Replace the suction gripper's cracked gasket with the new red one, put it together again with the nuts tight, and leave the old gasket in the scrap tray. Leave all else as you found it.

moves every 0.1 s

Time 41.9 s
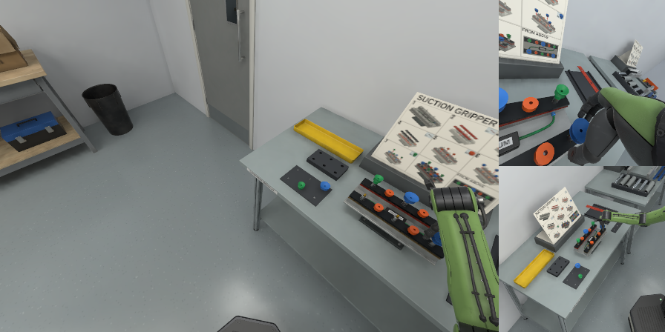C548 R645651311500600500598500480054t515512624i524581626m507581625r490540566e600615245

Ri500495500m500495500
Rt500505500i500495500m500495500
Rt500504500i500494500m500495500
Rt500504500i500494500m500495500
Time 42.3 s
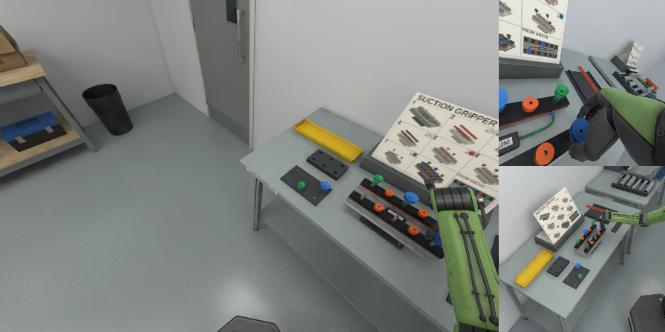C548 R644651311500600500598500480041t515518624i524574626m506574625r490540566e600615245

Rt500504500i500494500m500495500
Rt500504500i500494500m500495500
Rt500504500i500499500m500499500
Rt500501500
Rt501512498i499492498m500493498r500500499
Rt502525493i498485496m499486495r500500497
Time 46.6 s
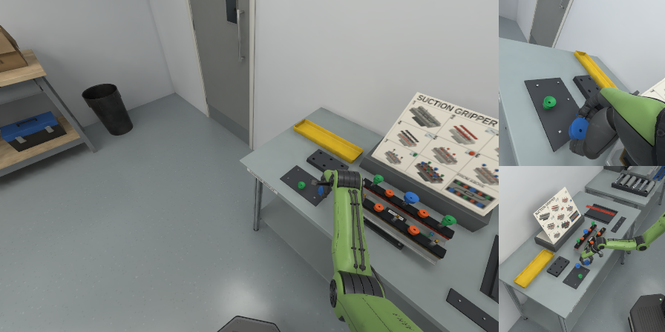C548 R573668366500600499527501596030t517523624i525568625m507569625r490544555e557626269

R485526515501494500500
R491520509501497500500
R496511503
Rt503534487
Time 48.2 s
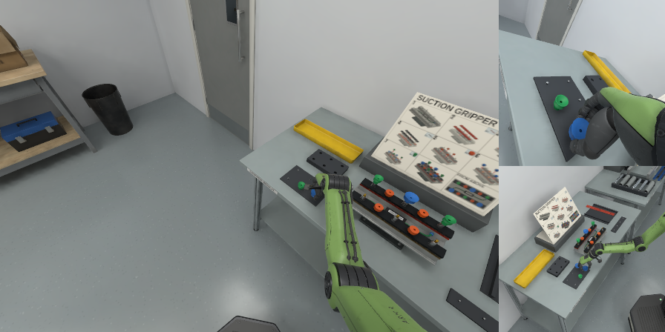C548 R571677369500600500523500597030t516523624i525568625m507569625r490544555e554625273

R501508500
R500507500
R500507500
hold
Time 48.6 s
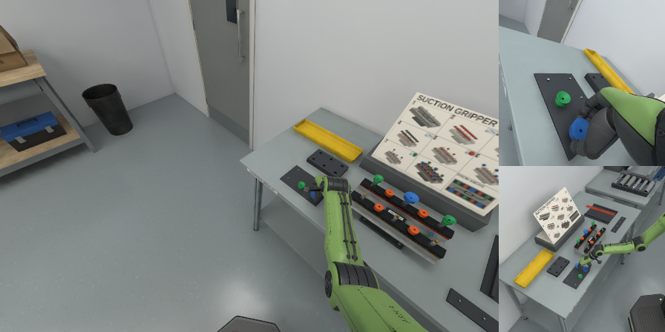C548 R571680369500600500523500597030t515523624i525568625m507569626r490544555e555624273

R500502500
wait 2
Rt502518495i498490497m499491497
Rt500499500i500499500m500499500
Rt500499500i500502500m500501500
Rt500498500i500503500m500503500
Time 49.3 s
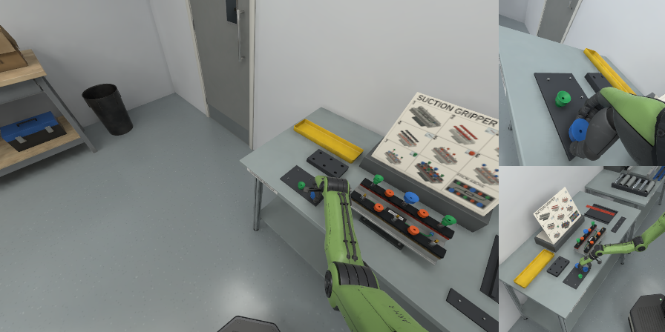C548 R571680369500600500523500597034t515520624i525569626m507570626r490544555e555624273

Rt500498500i500504500m500504500
Rt500494500i500507500m500508500r500499503
Rt500495500i499506500m500506500r500497506
Rt500497500r500497506
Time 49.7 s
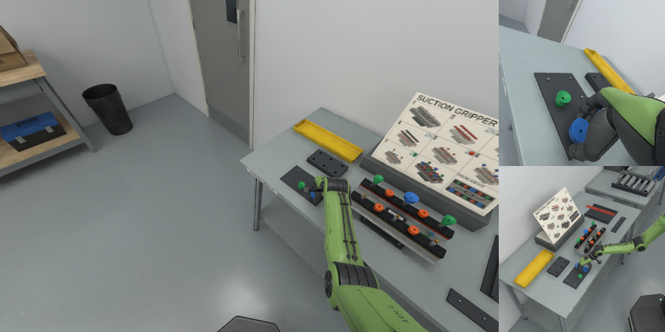C548 R571680369500600500523500597046t515516624i525576626m507577626r490542558e555624273

Rr500498506
Rt500501500r500499505
R500496500m499499500
R500489500r500500502
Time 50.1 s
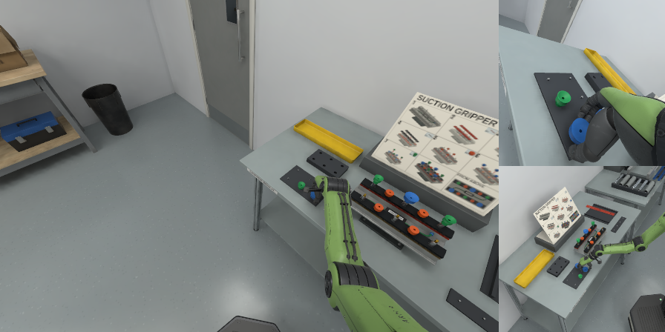C548 R571679369500600500523500597046t515516624i524577626m507578626r490540565e555624273

R500481500
R500475500
R500472500
R500474500
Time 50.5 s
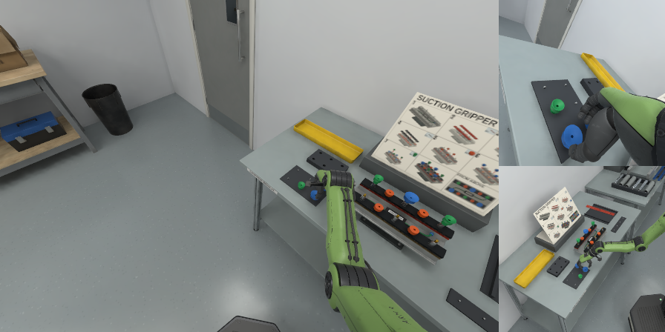C548 R571670369500600500523500597046t515516624i524577626m506577626r490540566e555625273

R500482500
R500491500
hold
hold
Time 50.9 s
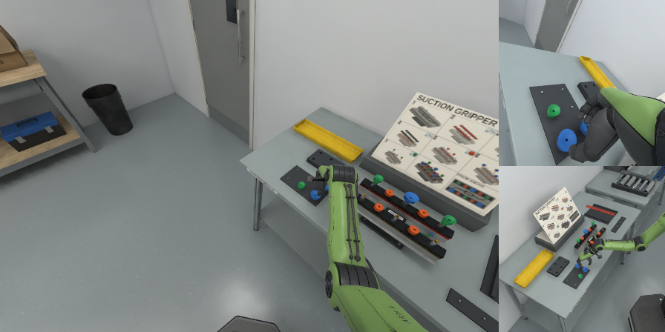C548 R571665369500600500523500597046t515516624i524577626m506577626r490540566e555624273

hold
Rt500499500i499501500m500500499
Rt500493501i498508501m499490495
Rt500483501i495519501m499477480
Rt500476500i494524499m500470462
Rt500479498i494519497m501478458
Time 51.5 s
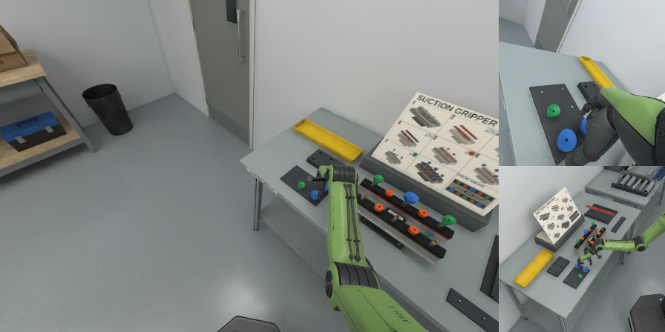C548 R571665369500600500523500597059t515500626i520596627m505553604r490540566e555624273

Ri496509497m501490471
Rm501499488
Rm500500495
Rm500500498
R500499499500501500500t500503501i499491502
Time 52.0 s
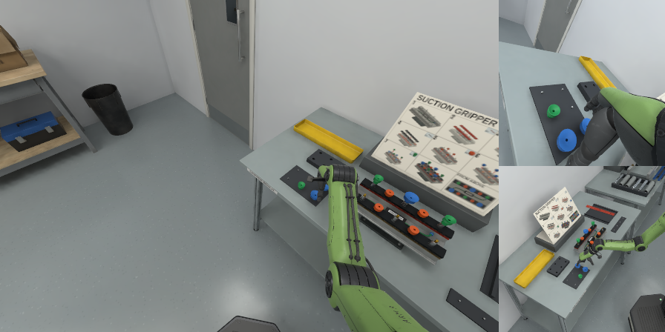C548 R571665369500600500523500597071t515488623i516605624m506544575r490540566e555624273

R502495490500502500500t500511501i499482502
R504490479500503500500t500511501
R506484465500505500500t500512500i500489500
R508479456500507500500t500510500i500490500
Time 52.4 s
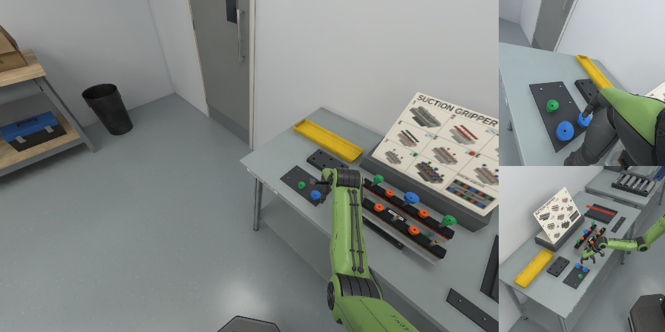C548 R572662361500600501527499596050t515500625i515587626m506544574r490540566e556628266

R509476452499508500500t500512500i500490500
R509476450499509500500t500512500i500489500
R509476450499510500500t500511500i500495500
R509476450499510500500t500510500i500495500
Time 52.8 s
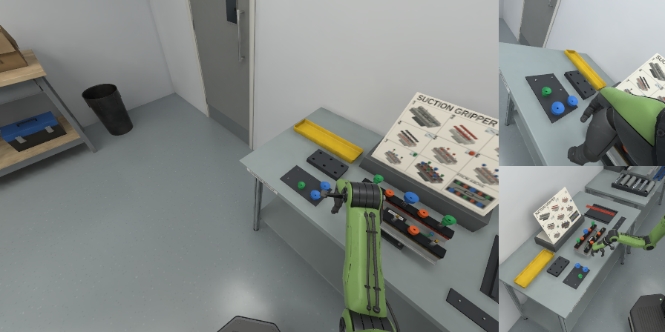C548 R576652341500600501539499592030t515514625i515575626m506544574r490540566e560633251

R509477454499510500500t500506499i501490498m500500499
R507481460499510500500t500500499i500498500m500500501
R506486470499508500500t500503499i500496499m500501500
R504490479499506500500t500501501i500504501m500500501
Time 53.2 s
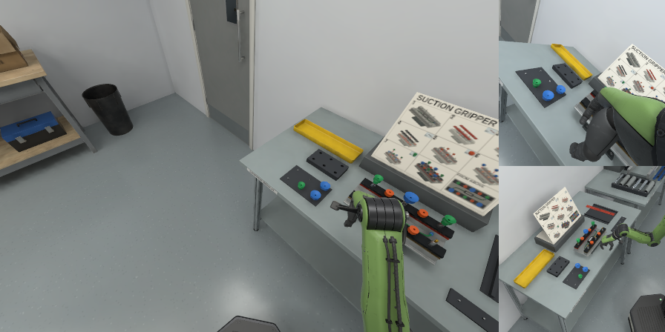C548 R579644325500600501551499586023t515519624i515571625m506544574r490540566e566634241

R502494489499504500500i500502500
R501498496
hold
hold
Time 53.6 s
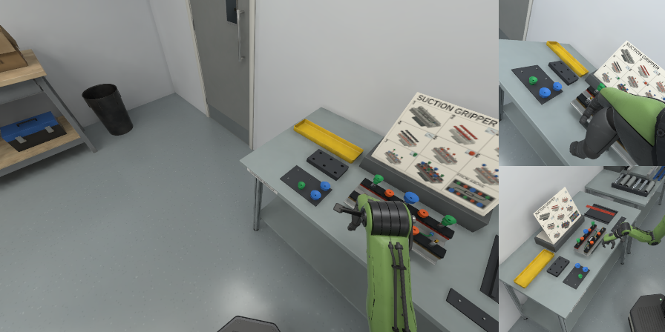C548 R579642322500600500554500584022t515521625i515573625m506543575r490540566e568634239

B501500499
B508500493
B521500483
R500501501500500500500 B537499475
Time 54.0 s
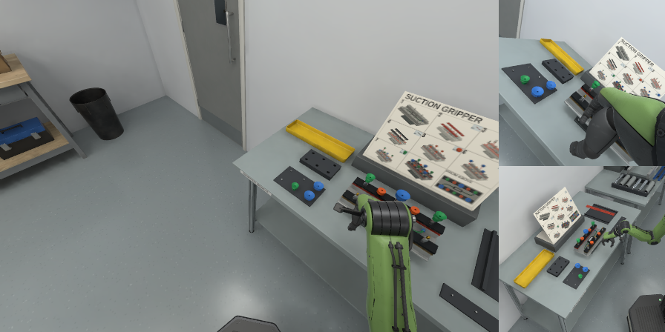C548 R580642322500600500554500584022t515521625i515573625m506543575r490540566e568634240

R501502504 B550499471
B558499466
R501501503 B561499462
B559500461
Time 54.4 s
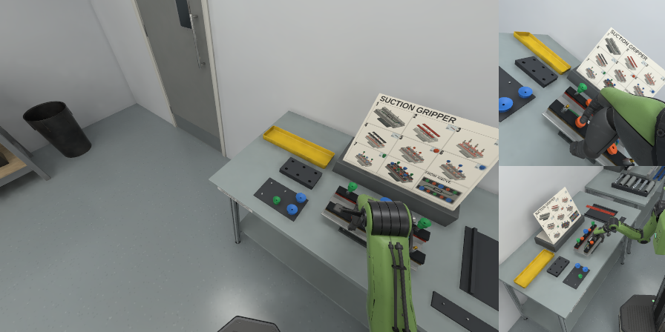C548 R579642321500600500554500584022t515521625i515573625m506543575r490540566e567634236

B552500464
B540501471
B526501481
hold
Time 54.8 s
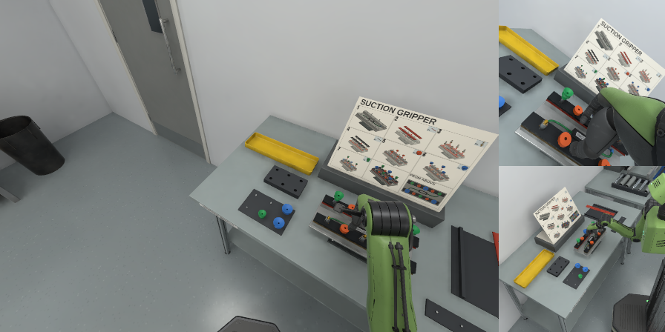C548 R579642321500600500554500584022t515521625i515573625m506543575r490540566e567634237

R498498497
hold
hold
hold
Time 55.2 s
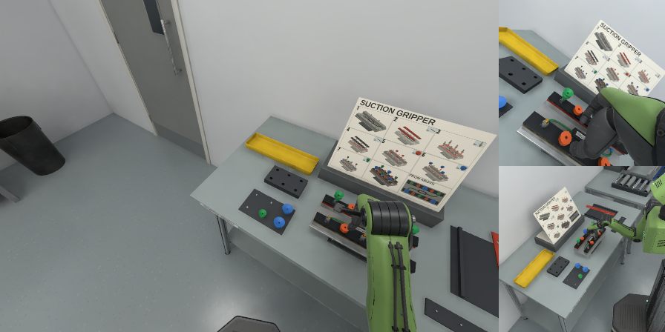C548 R579642322500600500553500585022t515521625i515573625m506543575r490540566e568634240

hold
R500500500
hold
hold
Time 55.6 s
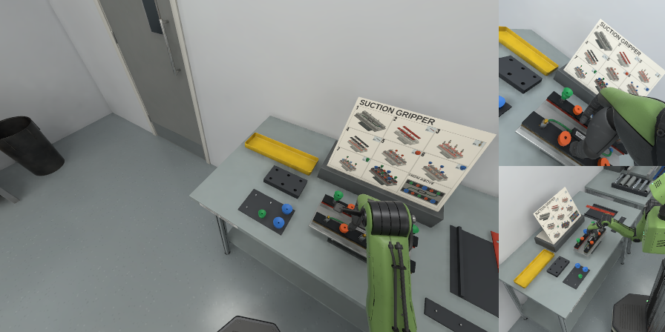C548 R579642322500600500553500584022t515521625i515573625m506543575r490540566e568634239

hold
R500502501 B500500500
R500511502500499500500
R500521503500497499500
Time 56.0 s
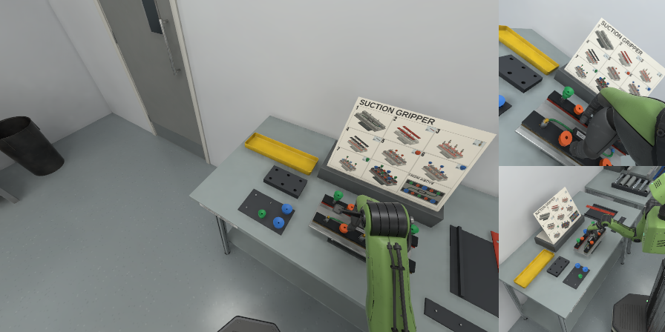C548 R579645322500600500553500585022t515521625i515573625m506543575r490540566e568634238

R499530503499494498500
R499532504499491497500
R499527502498491497500
R499519501499493497500
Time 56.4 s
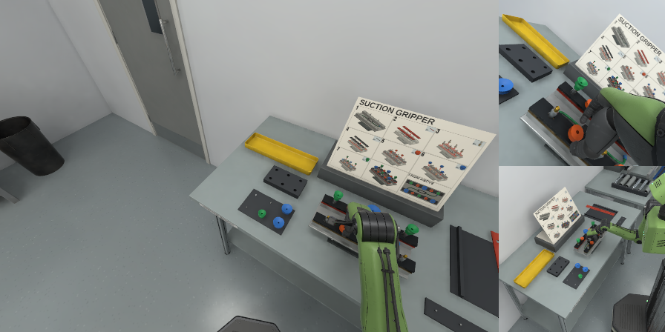C548 R579656323504600498543500590022t515521625i515573625m506543575r490540566e565636234

R500510500499496498500
R500504500
hold
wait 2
Rt500506499i500497500
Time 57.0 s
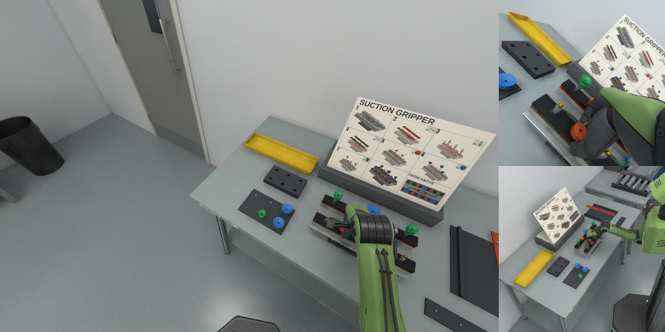C548 R579658323505600497540500591022t515521625i515573625m506543575r490540566e564636233

Ri500496500
Rt500506500i500496500
Rt500504500i500496500
Rt500503500i500496500
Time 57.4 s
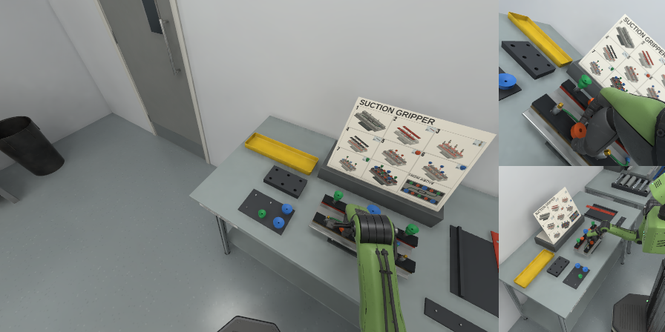C548 R579658323505600497540500591013t515527625i516568625m506543575r490540566e564636233

Rt500499500i500496500
Ri500495500
Rt501517495i502484495m500500498r500500499
Rt504535486i506468485m500500497r500500497
Rt505541480i507462479m500500497
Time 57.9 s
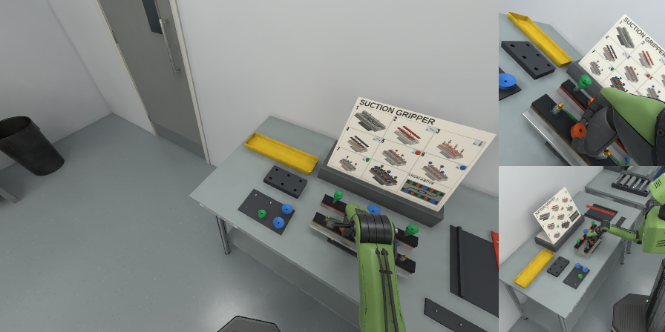C548 R579658323505600497540500591010t515529624i515564625m506543573r490540565e564636233

Rt506542479i508462479m500500497r500500497
Rt508545475i509459475m500500497r500500497
Rm500500497
Rt508544476m500500497r500500497
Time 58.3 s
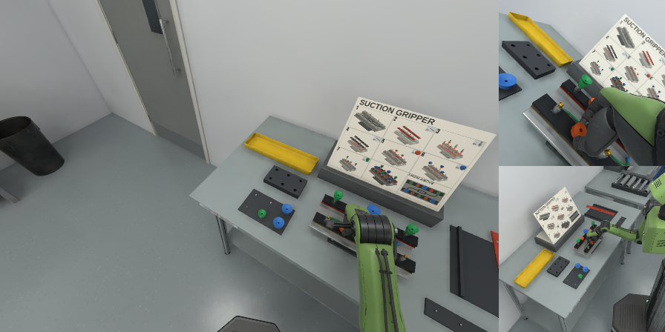C548 R579658323505600497540500592009t514530624i516565625m506544569r490540561e564636233

Rm500500497r500501497
hold
R500499501499496497500m500500497r500501498
R500500501499492495500
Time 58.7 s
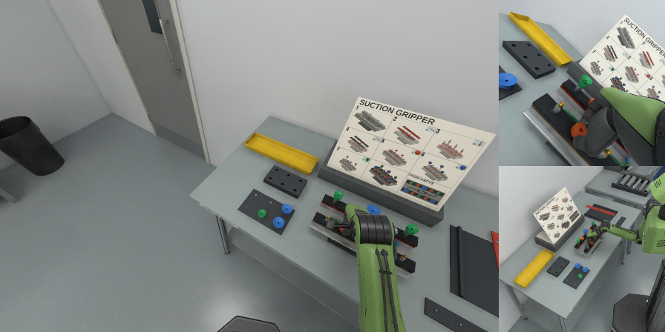C548 R579658323507600497538500592009t514531624i516565625m506544566r490541558e564636233

R499500502498489494500
R499499502498489493500m500501498r500501499
R499500502498489494500
R499500501499490494500
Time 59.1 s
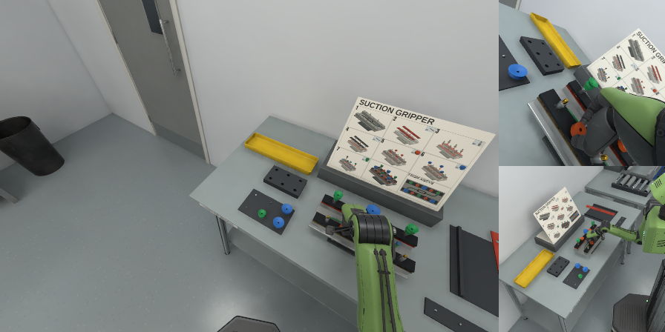C548 R579658323516599496524500597009t518530624i515564624m507545563r490542556e563636233

R499499501499492495500
R499499502500494497500t502543476r500501499
R499500502500496497500
R499499502500496497500
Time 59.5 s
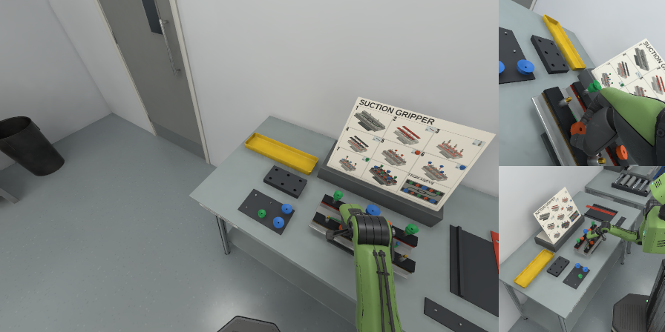C548 R579658323522597496515500599008t519531623i515565625m507545563r490543556e562636233

R499500502500495497500
R499500502500495497500t500542477
R498499502501495497500
R498500502500495497500
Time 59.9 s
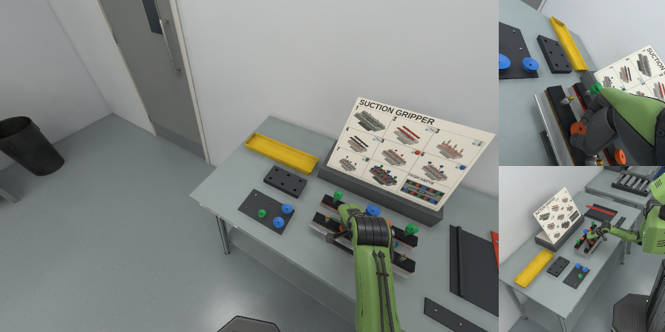C548 R579658323526596497509500600008t520531623i515565625m507545563r490543555e562636232

R498500502500495497500
R498500502500495497500
R498500502501495497500t498541477i509457474
R498500502501495497500
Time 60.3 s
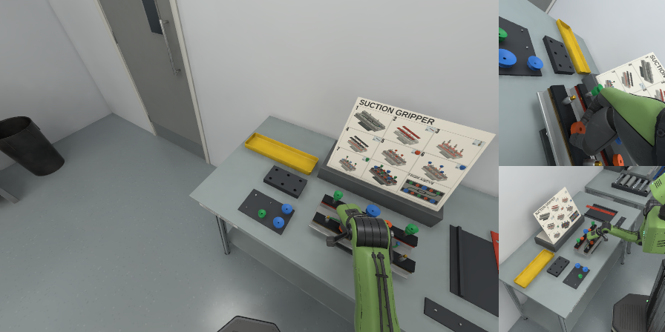C548 R579658323530595499503500600008t521532623i515565625m507545563r490543555e561637232

R498500502501495497500
R498500502500495497500t496541478
R498500503500495497500
R498500503501495497500
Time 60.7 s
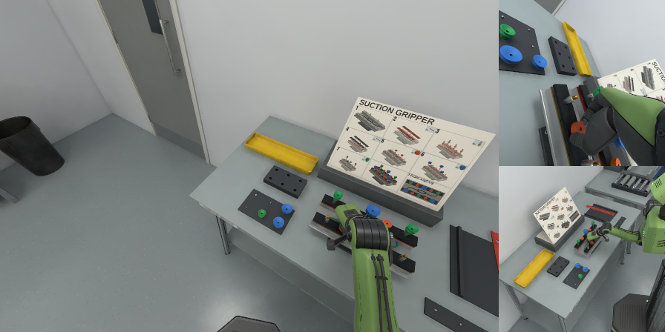C548 R579658323534594500497501600008t521532623i515565625m507545563r490543555e561637231

R498500502501495497500
R498500502501495496500t494540478i509456473
R498500503501494496500
R498500503501494496500
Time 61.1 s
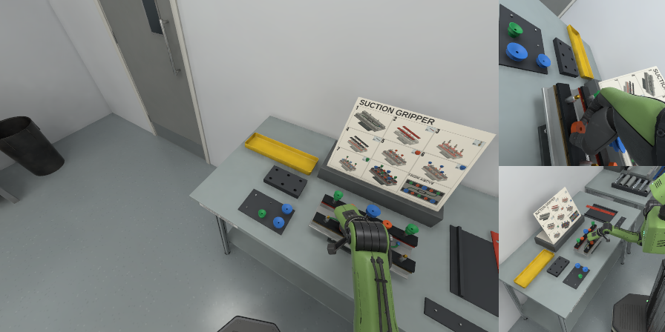C548 R579658323539592503491500600007t522532623i515565625m507545563r490543555e561637229

R498500503501495496500
R498500503501495497500t492540478
R498500503501495496500
R498500503501494496500i509455472
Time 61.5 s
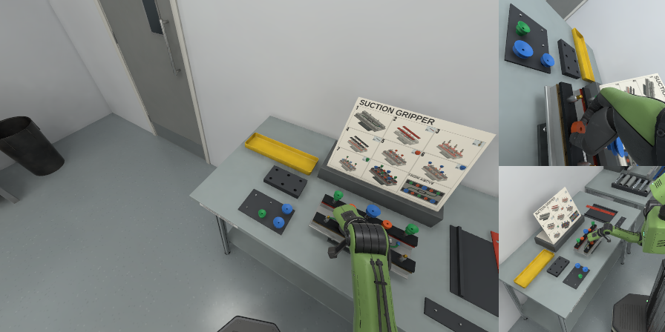C548 R580658323542590506485500599007t522533623i515566625m507545563r490543555e560637228

R497500503501494496500
R497500503502494496500t491540478
R498500502502494496500
R498500502502495496500
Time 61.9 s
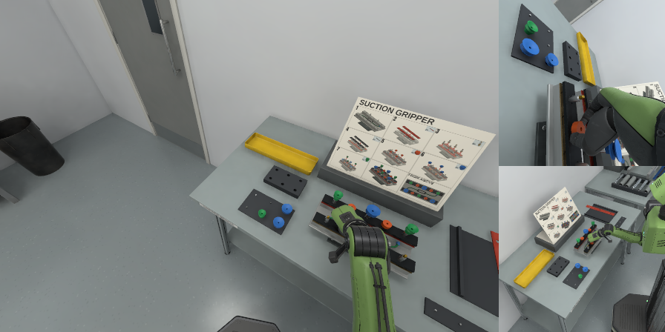C548 R579658323547588510478500598007t520533623i515566625m507545563r490543555e559637227

R498500503501495496500
R498500503501495496500t492539478i508454471
R498500503501496497500
hold
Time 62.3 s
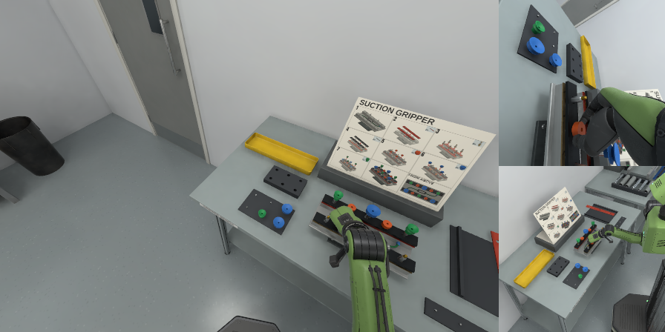C548 R579658323550586514473500596008t512532623i517565624m507545563r490543555e559637225

Ri506456474
Rt505542478i505459476
R501500500500500500500t508542478i504460478
Rt514519490i506464479
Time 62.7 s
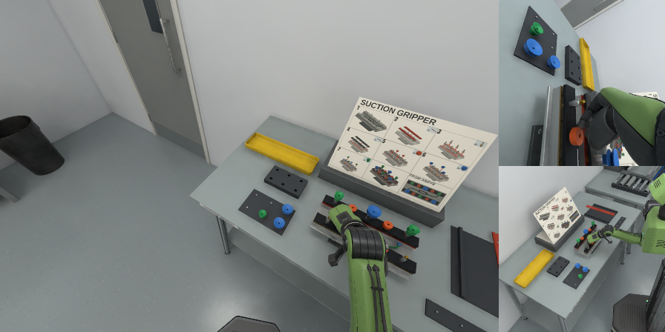C548 R579658324550585515472499596000t508560610i519552621m507546562r490543555e558637224

R502501491t511511496
R503500488t510512495
Rt510514492i506469480
Ri507468478
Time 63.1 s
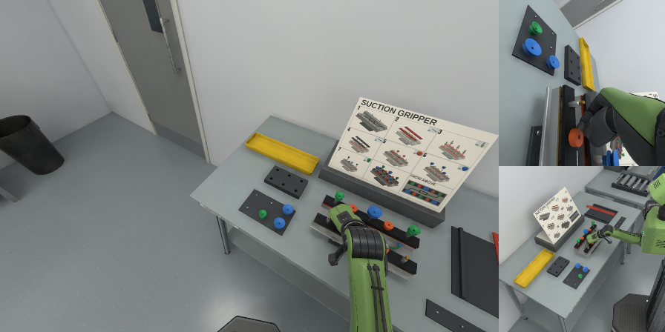C548 R579658324550585515472499596000t509559613i518552622m506547563r490543555e559637224

hold
Rt509514490
R502502490t509512491i507469480r500500501
Rt507498500i504482492m500499501r500499503
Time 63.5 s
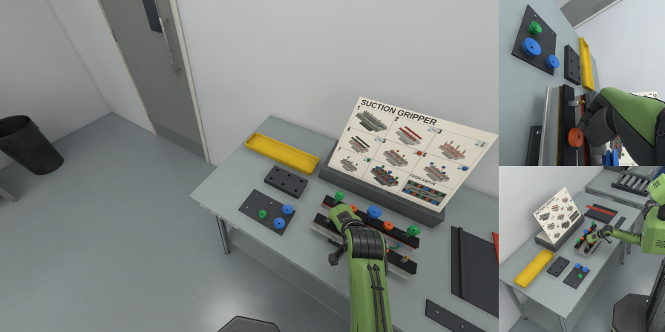C548 R579658324550585515472499596000t509559612i518552622m507547563r490543556e559637224

Rt503475508i501506503m500498505r500498507
Rt501463509i500520505m500498508r500499507
Rt501465508i500521504r500499506
R500505495t506469507i499518502r500499505
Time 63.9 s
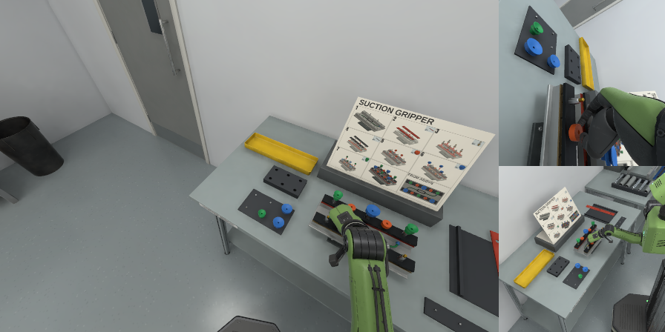C548 R579658324550585515472499596011t508531620i517570627m507545570r490541563e558637226

Rt509481504i499506500m500499504r500499503
Rt505495502i500499499m500499504
R499500500t502503500
Ri500498499
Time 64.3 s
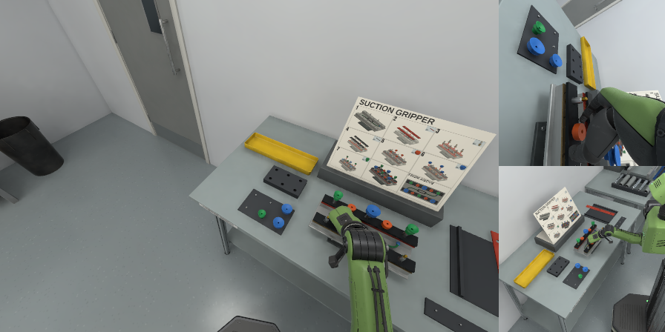C548 R579659323550586514472500596027t515516624i516574627m507544574r490540566e558637224

R500499500501501501500t499504500
R501496501502506505500i499499499
R502493501503511509500t500501501
R503491500504514511500t501501501
